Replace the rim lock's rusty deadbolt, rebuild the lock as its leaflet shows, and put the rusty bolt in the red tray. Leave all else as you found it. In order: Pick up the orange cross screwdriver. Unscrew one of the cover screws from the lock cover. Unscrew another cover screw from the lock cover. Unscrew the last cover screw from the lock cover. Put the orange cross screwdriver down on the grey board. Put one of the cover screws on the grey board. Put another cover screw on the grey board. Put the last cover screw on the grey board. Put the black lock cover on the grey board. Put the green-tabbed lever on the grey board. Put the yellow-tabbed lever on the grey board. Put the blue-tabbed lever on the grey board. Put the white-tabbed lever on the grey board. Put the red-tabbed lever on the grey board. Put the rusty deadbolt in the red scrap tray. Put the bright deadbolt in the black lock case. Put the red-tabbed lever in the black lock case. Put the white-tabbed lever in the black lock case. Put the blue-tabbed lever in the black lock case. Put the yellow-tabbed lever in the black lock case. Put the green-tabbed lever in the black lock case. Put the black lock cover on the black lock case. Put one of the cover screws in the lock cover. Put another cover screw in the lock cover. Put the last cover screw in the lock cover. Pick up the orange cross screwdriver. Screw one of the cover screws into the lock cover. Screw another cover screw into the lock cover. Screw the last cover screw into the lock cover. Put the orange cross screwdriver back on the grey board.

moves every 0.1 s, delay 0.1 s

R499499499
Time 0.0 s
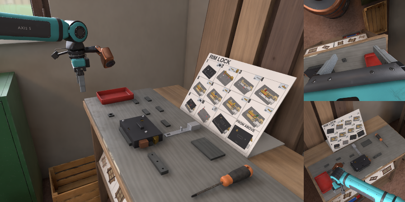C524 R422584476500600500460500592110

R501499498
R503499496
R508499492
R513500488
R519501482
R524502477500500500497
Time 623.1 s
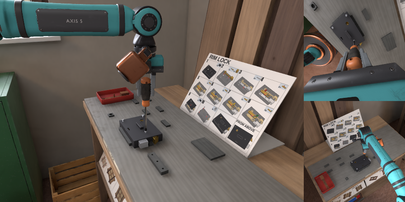C524 R494570421500600499600500506033

R499492501500499500500
R499494501500494500500
R499497501500488500500
R499498501500475500500
R499498500500463500500
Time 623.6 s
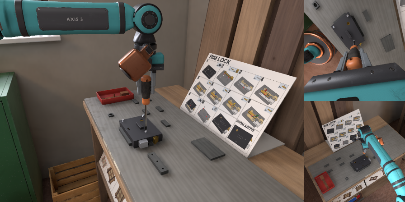C524 R494569421500600500599500513033

R497498500500450499500
R497499501500443499500
R497499499501438499500
R498499500500437500500
R498499500500436500500
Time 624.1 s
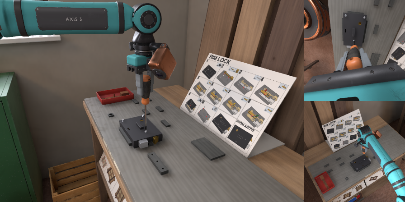C524 R493569421500600500565500576033

R498498500500436500500
R498498498501436500500
R498498498501437500500
R497498498501437499500
R497498499500436499500
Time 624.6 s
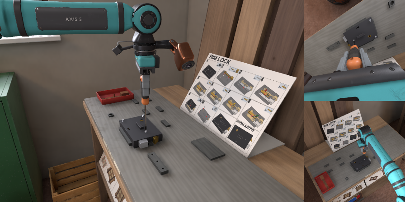C524 R493569421500600500472500596033

R499498499500436500500
R499498499500436500500
R501499499500436501500
R499498497501436500500
R499498498500436500500
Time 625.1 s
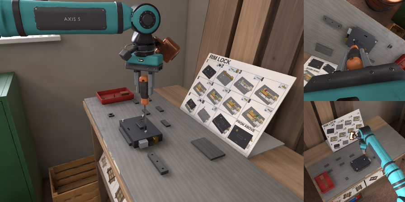C524 R493569421500600500405500530033

R499498498500437500500
R500498499500437500500
R501499499500436501500
R501499499500436501500
R500499501499437500500
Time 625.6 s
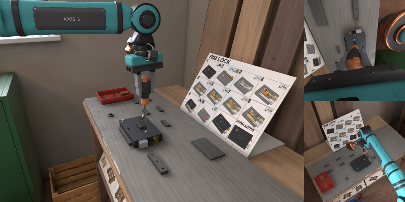C524 R493569420500600500422501438033

R500499501499442500500
R500499500500449500500
R499499500500462500500
R499499500500475500500
R498498501499487500500
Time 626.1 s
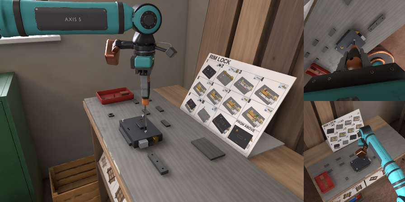C524 R494569420500600500495500400033

hold
hold
hold
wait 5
R500499499
hold
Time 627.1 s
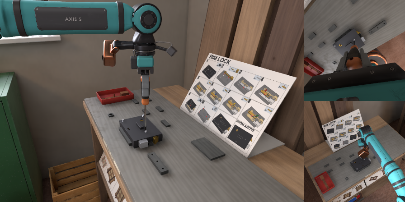C524 R493569420500600500506500400033

R501499499
R501498500500499500500
hold
hold
hold
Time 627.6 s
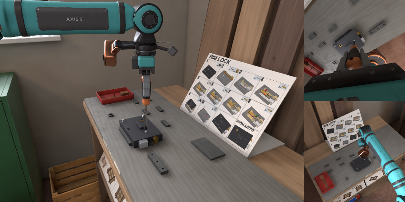C524 R494569420500600500507500400033

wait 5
R498500500
R498502500
R498504500
R499504501
R500503501
R500502499501501500500
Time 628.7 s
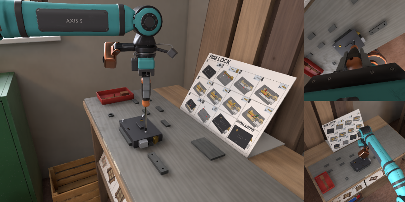C524 R494570420500600499507499400033

R500501499501504500500
R500501499501509500500
R499501500500519500500
R498502500500528499500
R498502500500538499500
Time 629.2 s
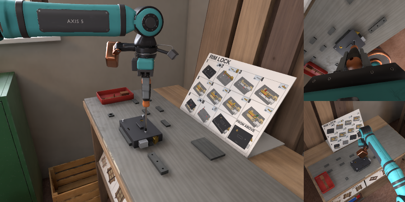C524 R494570420499600500492500400033

R497502501500544499500
R499502501500547500500
R499502500501548500500
R499502500501548500500
R499502500501548500500
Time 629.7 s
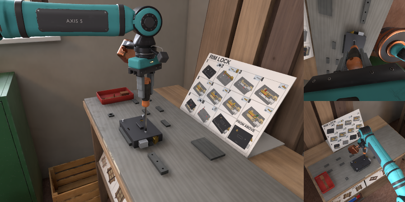C524 R494570420499600499432499427033

R497502500501548499500
R497502501501549499500
R497502501501549499500
R498502502501548500500
R498502502501548500500
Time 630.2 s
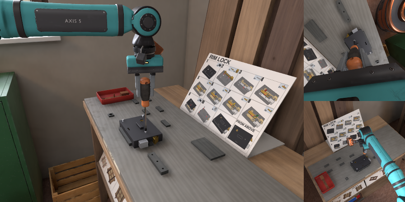C524 R493570420500600499400500492033

R498502502501548500500
R499502502501549500500
R499502502501549500500
R499502502501548500500
R499502503501548499500
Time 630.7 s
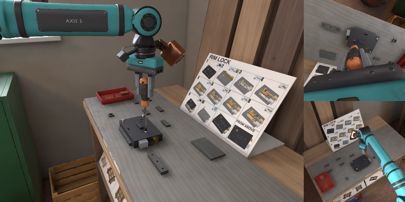C524 R493570421499600499421500561033

R498502501502548499500
R499502501502548499500
R499502501502548499500
R500502502501549500500
R500502501501549500500
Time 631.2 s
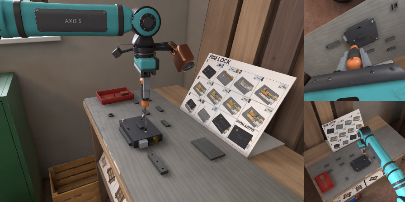C524 R493570421500600499482501598033

R501502501501549500500
R502502501501548500500
R502502501501548500500
R500502501501548499500
R501502500501548499500
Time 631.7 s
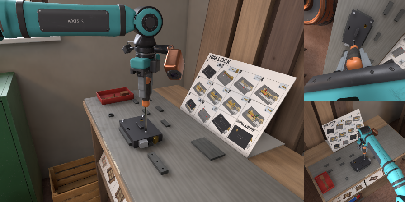C524 R494571421499600499553501585033

R501502500501548499500
R501502500501548499500
R501502501500544499500
R501502501500539499500
R501502502500529499500
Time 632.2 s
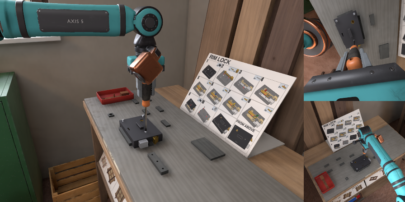C524 R494571421499600499595501530033

R501502500501520499500
R500502500
hold
hold
R499502500501501498500
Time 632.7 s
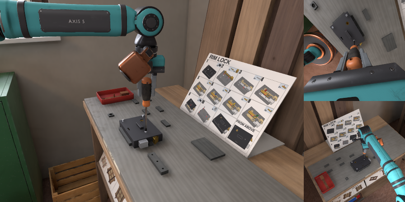C524 R494571421499600499600501507033

hold
hold
hold
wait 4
R500499501
R500496501
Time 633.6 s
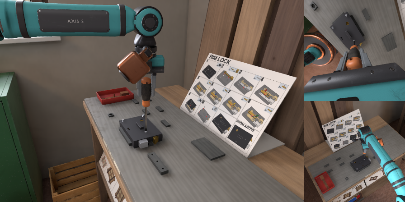C524 R494571421499600499600501506033

R500494501
R501492501501499499500
R500493500501495499500
R499496501500488500500
R498498500500475500500
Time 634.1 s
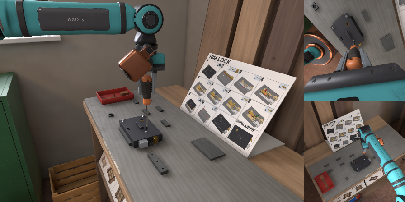C524 R495569421500600500599500510033

R497499500500463499500
R496499500500450499500
R496499500500443499500
R497499500500438500500
R498499500500437500500
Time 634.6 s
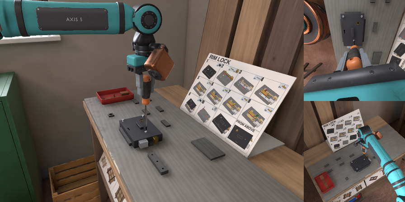C524 R494569421500600500572500569033

R498498499500436500500
R497498499500436499500
R497498497501436499500
R499498498501437500500
R499498499500437500500
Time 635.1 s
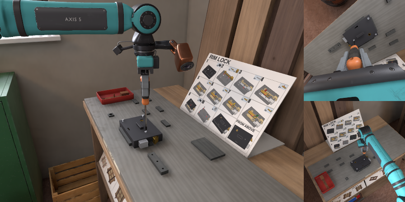C524 R493569421500600500482500598033

R499499499500436500500
R498499499500436500500
R498498497501436500500
R499498497501437500500
R499498498500436500500
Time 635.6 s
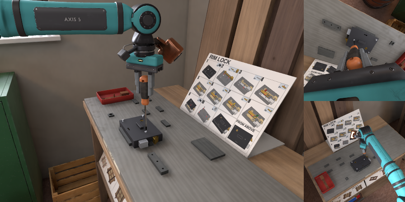C524 R493569420500600500408500540033

R500498499500436500500
R500498499500436500500
R500498499500437500500
R500499499500437500500
R500499501499436500500
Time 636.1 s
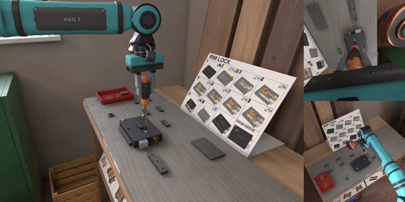C524 R493569420501600500416501446033

R502498501499437501500
R502498501499442501500
R501499499500449501500
R499500500500462500500
R499499501500474500500
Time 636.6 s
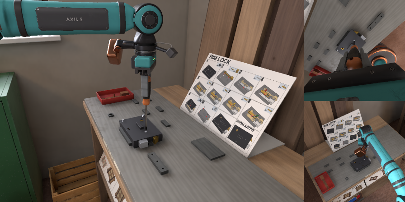C524 R494569420500600500489500401033

hold
R500499500500494500500
R499499499
hold
hold
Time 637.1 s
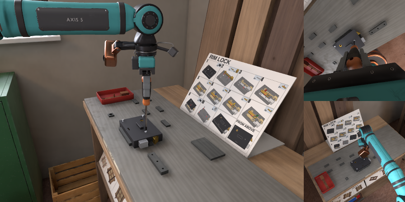C524 R494569420500600500506500400033

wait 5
R499500500
R499502500
R499504500
R499504500
R499503500
